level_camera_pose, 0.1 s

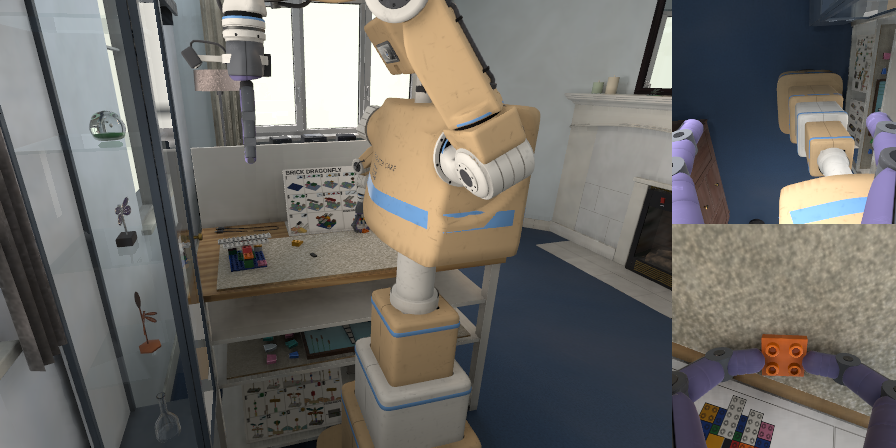R 120 634 1572, 0 100 0, -79 0 -61, 26, tips 0 -22 129, 0 21 129. L -137 96 604, -4 100 -1, -24 0 97, 126, tips 0 75 146, 0 -74 147. Base. Camera 641, 0 35 94, 100 1 0
R530658643500600500421500439026t500500500i500500500 L466524401496600499476500597126t500500500i500500500 B500500500

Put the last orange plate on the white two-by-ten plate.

R530656643500600500421500439011t500504499i500494499
